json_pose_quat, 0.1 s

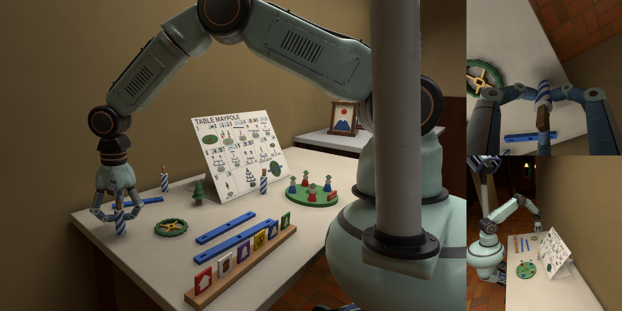R 473 325 45, 1 0 -100, 87 49 1, 19, tips 0 -19 132, 15 9 132, -14 8 132. Base. Camera -171 611 393, 65 -72 -26, -74 -67 2
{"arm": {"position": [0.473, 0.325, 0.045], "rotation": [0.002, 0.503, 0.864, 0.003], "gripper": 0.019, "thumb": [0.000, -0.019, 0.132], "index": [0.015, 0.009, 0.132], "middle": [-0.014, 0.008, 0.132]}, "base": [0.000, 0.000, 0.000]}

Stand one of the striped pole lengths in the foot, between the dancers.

{"arm": {"position": [0.471, 0.319, 0.064], "gripper": 0.004, "thumb": [0.000, -0.015, 0.130], "index": [0.008, 0.004, 0.128], "middle": [-0.009, 0.005, 0.128]}}
